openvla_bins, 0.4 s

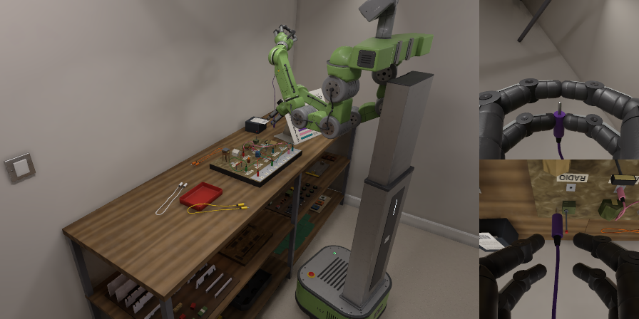R 196 -236 1990, -52 51 69, -56 41 -72, 28, tips 18 -22 147, 18 22 147, -18 22 147, -18 -22 146. L 246 -664 1733, 26 -73 64, 80 53 29, 0, tips 18 7 129, 18 -4 129, -18 -10 129, -18 12 130. Base. Camera 921, 0 -89 -47

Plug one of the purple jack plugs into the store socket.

129 128 128 128 128 128 36 128 132 128 128 123 128 128 123 128 128 132 128 128 128 128 128 128 128 0 128 128 128 128 128 128 128 128 128 128 128 128 128 128 128
